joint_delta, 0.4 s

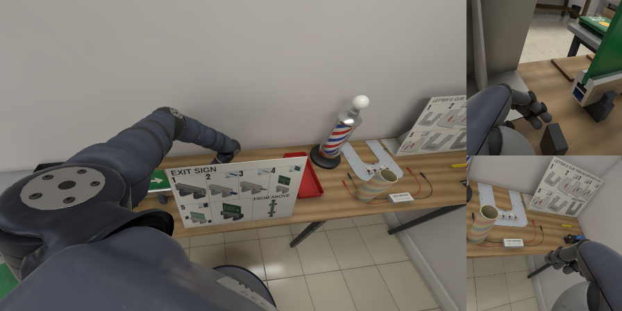R joints 3 95 7 123 77 -65 38, 459 -382 388, 0 0 -100, 100 0 0, 96, tips 15 -12 123, 21 106 124, 4 106 125, -13 107 122, -28 104 102. L joints 64 35 -119 59 103 -99 -110, 346 403 38, -35 66 -67, 88 47 1, 47, tips 15 -16 125, 24 -78 125, 6 -78 125, -10 -40 66, -22 -39 59. Torso joints 780. Base. Head 34 52. Camera 112 42 724, 51 34 -79, 56 -83 0

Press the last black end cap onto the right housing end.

R501499500501500499500500 L494501500493498503494502t500502500i500500500m500499500r500500501l500500501 B500500500
